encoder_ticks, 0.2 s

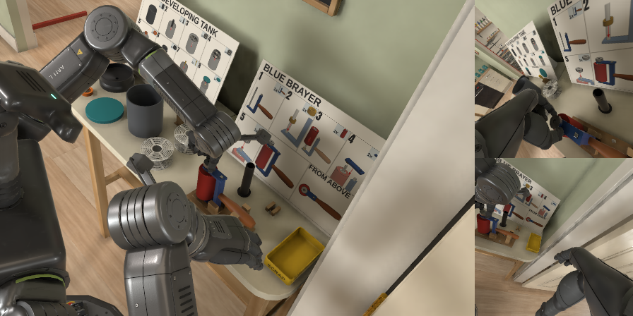R joints 143 64 -70 123 -73 110 -117, 328 -253 308, 0 0 -100, 100 0 0, 96, tips 15 -12 123, 21 106 124, 4 106 125, -13 107 122, -28 104 102. L joints 139 7 -116 91 108 -103 142, 483 71 148, 1 0 -100, -30 -96 0, 13, tips 15 -27 124, 16 -66 126, 6 -44 74, -10 -40 66, -21 -39 60. Torso joints 182. Base. Camera 141 -525 887, 40 57 -72, 89 -44 15
3672,2772,1255,3447,1219,3297,716,96,15,-12,123,21,106,124,4,106,125,-13,107,122,-28,104,102,3630,2131,729,3089,3274,875,3669,13,15,-27,124,16,-66,126,6,-44,74,-10,-40,66,-21,-39,60,182,0,0,2048

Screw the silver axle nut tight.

3672,2772,1255,3447,1219,3297,716,96,15,-12,123,21,106,124,4,106,125,-13,107,122,-28,104,102,3636,2158,745,3141,3222,909,3588,8,15,-30,124,16,-61,126,6,-43,74,-10,-40,66,-21,-39,60,182,0,0,2048
